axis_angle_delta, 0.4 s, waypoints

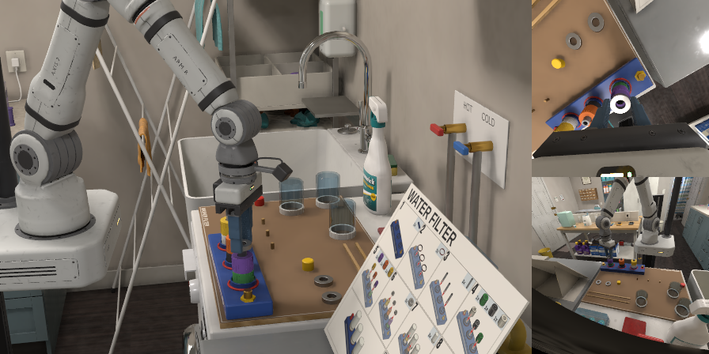R 449 -232 129, 0 0 -100, -39 -92 0, 36. Base. Camera 450 -1549 708, 3 94 -33, 100 -5 -3

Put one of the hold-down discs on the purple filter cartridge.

position: -0.1 0.0 -0.7; rotation: 0.49 -0.86 0.17 0.1; gripper: 0.0
base: 0.0 0.0 0.0
